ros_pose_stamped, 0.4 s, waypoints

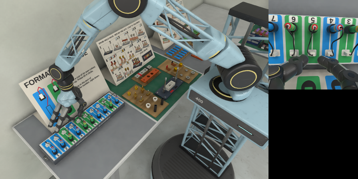R 557 -500 72, 6 16 -98, 99 9 8, 19, tips 0 -23 176, 30 124 157, 0 19 178, -30 124 157. Base. Camera 779 184 915, -48 -52 -70, -74 67 1
pose: {position: {x: 0.5575, y: -0.5003, z: 0.0725}, orientation: {x: -0.668, y: -0.739, z: -0.082, w: 0.032}}
gripper: {position: 0.0187}
thumb: {thumb_x: 0.0000, thumb_y: -0.0227, thumb_z: 0.1761}
index: {index_x: 0.0303, index_y: 0.1244, index_z: 0.1568}
middle: {middle_x: 0.0000, middle_y: 0.0193, middle_z: 0.1778}
ring: {ring_x: -0.0303, ring_y: 0.1242, ring_z: 0.1575}
base: {forward: 0.0000, left: 0.0000, turn_left: 0.000}

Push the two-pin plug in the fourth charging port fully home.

pose: {position: {x: 0.5767, y: -0.5056, z: 0.0778}, orientation: {x: -0.668, y: -0.739, z: -0.082, w: 0.032}}
gripper: {position: 0.0178}
thumb: {thumb_x: 0.0000, thumb_y: -0.0231, thumb_z: 0.1762}
index: {index_x: 0.0303, index_y: 0.1244, index_z: 0.1567}
middle: {middle_x: 0.0000, middle_y: 0.0196, middle_z: 0.1778}
ring: {ring_x: -0.0303, ring_y: 0.1247, ring_z: 0.1573}
base: {forward: 0.0002, left: 0.0000, turn_left: 0.000}
